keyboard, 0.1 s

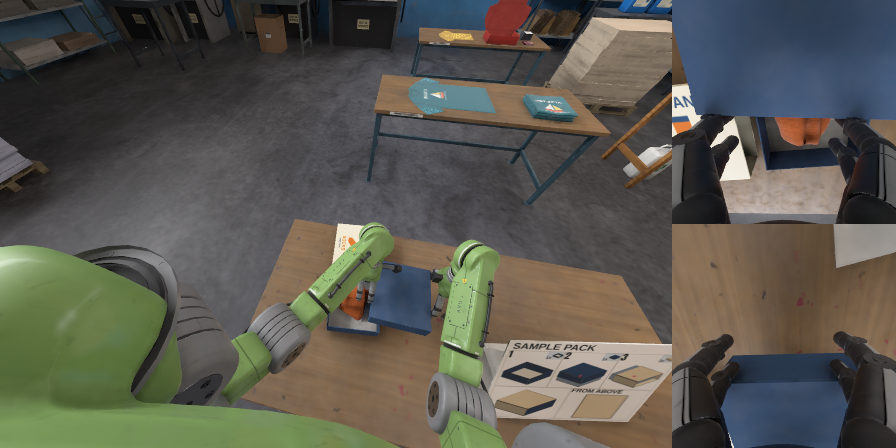R 333 729 264, -1 100 1, -23 0 -97, 112, tips 18 -64 147, 18 64 147, -18 64 147, -18 -64 147. L 107 730 317, 3 100 0, -23 1 -97, 112, tips 18 64 147, 18 -64 147, -18 -63 147, -18 64 147. Base. Camera 852, 0 79 61, 100 0 0

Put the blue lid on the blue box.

R> a3 s1 x1 L> a4 f1 s1 x1
